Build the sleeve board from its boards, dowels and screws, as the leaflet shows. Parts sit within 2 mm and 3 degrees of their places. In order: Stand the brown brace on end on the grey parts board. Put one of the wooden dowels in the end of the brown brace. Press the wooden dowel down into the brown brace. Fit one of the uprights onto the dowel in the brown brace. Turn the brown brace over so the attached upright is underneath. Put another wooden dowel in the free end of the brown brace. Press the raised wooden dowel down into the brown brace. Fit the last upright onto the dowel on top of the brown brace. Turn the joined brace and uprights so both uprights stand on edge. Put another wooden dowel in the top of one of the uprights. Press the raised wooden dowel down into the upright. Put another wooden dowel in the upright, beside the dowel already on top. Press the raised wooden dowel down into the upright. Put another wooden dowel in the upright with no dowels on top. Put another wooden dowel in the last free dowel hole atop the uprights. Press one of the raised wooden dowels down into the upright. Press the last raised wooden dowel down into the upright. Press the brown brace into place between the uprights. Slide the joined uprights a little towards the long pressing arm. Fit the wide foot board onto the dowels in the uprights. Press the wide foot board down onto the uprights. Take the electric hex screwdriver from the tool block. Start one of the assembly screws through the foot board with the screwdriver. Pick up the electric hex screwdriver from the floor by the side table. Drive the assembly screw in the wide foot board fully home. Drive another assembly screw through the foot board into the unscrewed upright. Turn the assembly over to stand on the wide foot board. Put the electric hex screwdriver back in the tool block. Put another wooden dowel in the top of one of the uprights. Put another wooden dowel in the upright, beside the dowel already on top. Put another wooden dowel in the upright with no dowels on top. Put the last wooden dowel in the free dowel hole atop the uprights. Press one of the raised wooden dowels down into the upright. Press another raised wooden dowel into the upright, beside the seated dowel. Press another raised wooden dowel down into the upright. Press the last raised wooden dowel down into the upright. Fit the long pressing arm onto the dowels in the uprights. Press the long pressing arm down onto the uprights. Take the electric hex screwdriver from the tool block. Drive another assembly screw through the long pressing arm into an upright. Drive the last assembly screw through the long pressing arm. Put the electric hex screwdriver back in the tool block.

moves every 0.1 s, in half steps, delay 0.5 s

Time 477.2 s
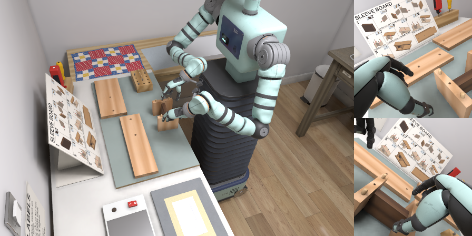C545 R496719504486596476404481480037t513506605i513574605m505536562e499699588 L501717464491589544596496527038t513494604i513425605m505463563e594714451

R495554503496498493500t499500500i500498500 L498538524497498499500t501500500i500501500
R504560491e513516499 L498536520t500499500
R507560489t500501500 L496534514498500501500i500501500
R507554491t500502500 L498526508498500501500i500501500
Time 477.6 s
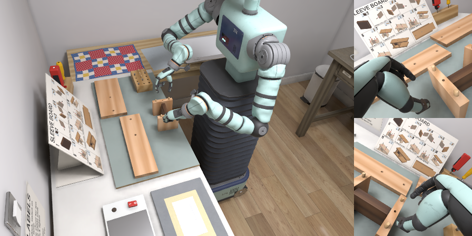C545 R488719515506593463403497478026t513513604i513566605m505536562e495693608 L500724469492590542596496528026t513487604i513434605m505463563e595717456

R503540498 L500516507t500499500
R501524502 L501508506i500501500
R503510501
hold
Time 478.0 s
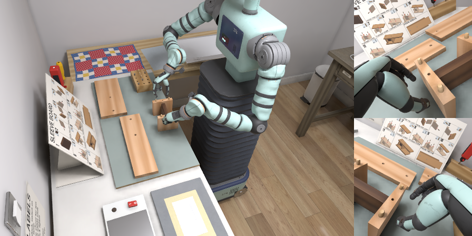C545 R487731515511591461403501476025t513513604i513564605m505536562e498696611 L499733474492591540596496529026t513487604i513435605m505463562e596719462

hold
hold
R501498502
L502498499
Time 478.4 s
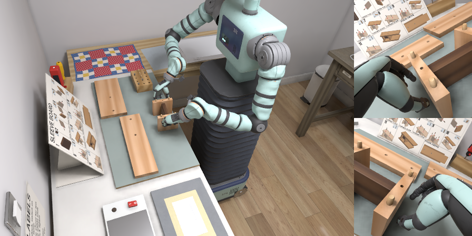C545 R488740515510591461403501476024t513514604i513564605m505536562e500699610 L498737475492591540596496529024t513486604i513436605m505463562e597720463

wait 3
R502498499 L503496501
R502498496
R503498494 L502498503
R504498491 L501498506
R502498492
R502498496 L500496504
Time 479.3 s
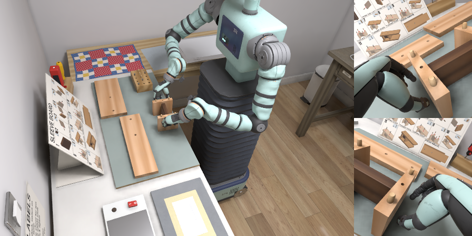C545 R488740515510591461403501476023t513514604i513564605m505536562e500699610 L498737475492591540596496529024t513486604i513436605m505463562e597720463

hold
hold
L503498501
hold
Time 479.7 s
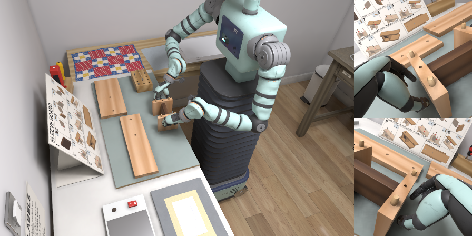C545 R488740513510591461403501476023t513514604i513564605m505536562e501699608 L498737476492591540596496529024t513486604i513436605m505463562e597720464

hold
hold
R502496499
hold
R502498499
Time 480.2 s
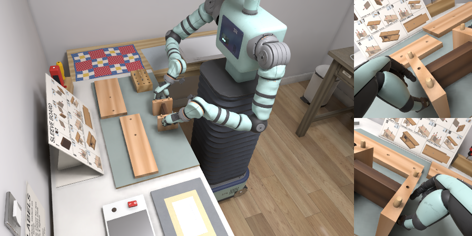C545 R488740512510591461403501476023t513514604i513564605m505536562e501699608 L498737476492591540596496529024t513486604i513436605m505463562e597720464

hold
hold
hold
R504498495i500501500 L499498505
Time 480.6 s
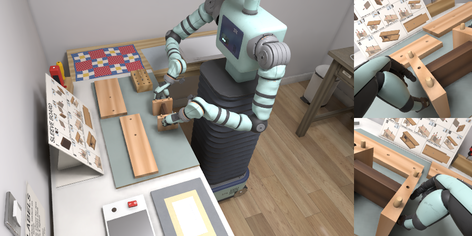C545 R488740512510591461403501476023t512514604i513564605m505536562e501699608 L498737476492591540596496529024t513486604i513436605m505463562e597720464

R506498490 L497498511
R505496488t501500500 L498496513
R505498488 L499498514t501499500i500499500
R506498487t504500500 L497498515
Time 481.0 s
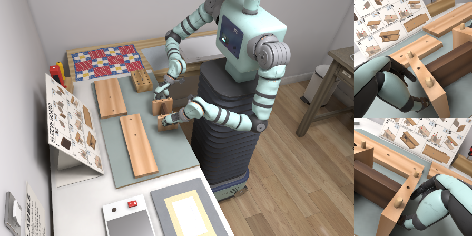C545 R488740512510591461403501476023t512514604i513564605m505536562e501699608 L498737476492591540596496529024t513486604i513436605m505463562e597720464

R508498486 L496498516t503500500
R508498486t506500501 L497498518i502500500
R508498486t506499501 Lt505500501
R508498486t507499501i502499501 L497498518t505501501i502501501
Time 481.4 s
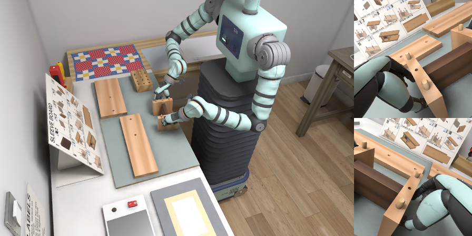C545 R488740511510592461403501477023t510514604i511564605m505536562e501700606 L498737477492592539595496530024t510486604i511436605m505463562e596720465

R508498486 L497498518t506501501i503502501
R508498486t509498501i503499501 L497498518
R509498483496496498500t509498500 Lt507502500m500500501
Rt510498500i503499500 L496498521t508502500i503503500
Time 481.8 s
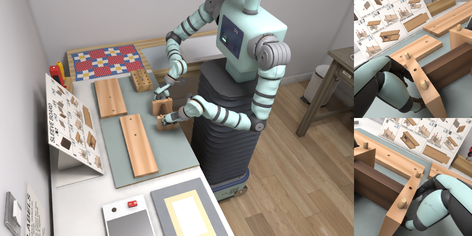C545 R488740511509592462403501478023t509515604i511565605m505536562e501700606 L498737477492592538595496530023t510485604i511434605m505463562e596720465

Lt509502500i504503500
Rt511498500i504499500
Rt512498500 L498498520t510502501i504503501
hold
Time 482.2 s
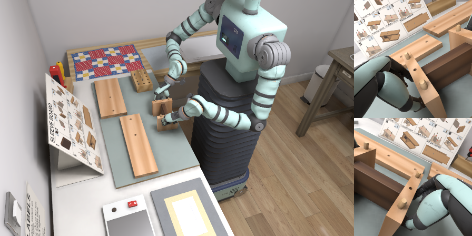C545 R488740510509592462403500478023t509515605i511565605m505536562e501700605 L498737477491592538595496531023t510484604i511434605m505464562e596720465

Rt513498501i504498501 Lt511502501i505504501
hold
Rt514499501i505498501 Lt512503500
Rt515499501
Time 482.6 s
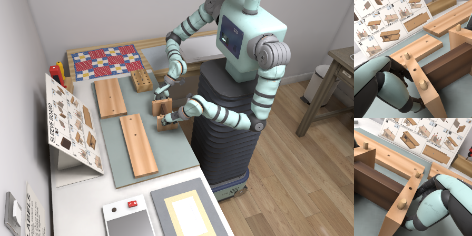C545 R488740510509592462403501478023t510514604i511565605m505536562e501700605 L497737477491592538595496531023t510485604i511435605m505464562e596720465

Rt515499500 Lt513503500
Rt516499500 Li506504500
Ri506498501 Lt514502500
Rt517498500
R511496487t517499499 L498498520t514502500
R511496487t517499499i506499500 L498496517t515502500i506505500
R509492488t518499499 L498492517
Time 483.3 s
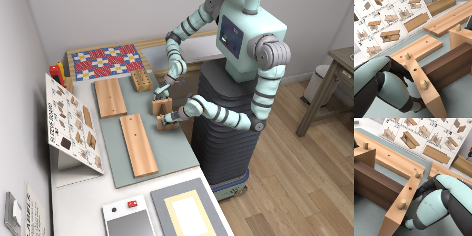C545 R488740510510592462403501477023t510514605i511564605m505536562e501700605 L497737477491592537595497531024t510486604i511435605m505464562e596720465

R507488489 L497488515i506504500
R505486488i505499500 L494488517t514500499
R500490488 L491492517
R497492490497496499500 L490494518t514499499i505502500
R494494490t516501499i504500500 L490496518504500502500t513498500
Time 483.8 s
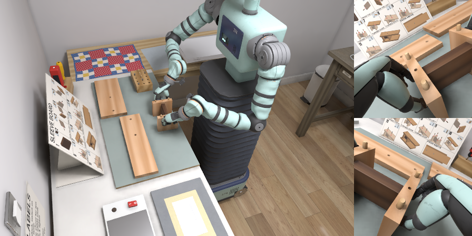C545 R488740511510592462403501477024t511514604i513564606m505536562e501700606 L498736477492592538595496530025t512487604i512436605m505464562e596720465

R494494490t515502499 L489496516
R497494490495498499500i503501501 L489496516504500500500t512497500i504501501
R497494490t508502500i501500500 L489496516t502498500i500501500m500500499
R496494489497498499500t501501500i499500500 L489496516t500498500i499501500
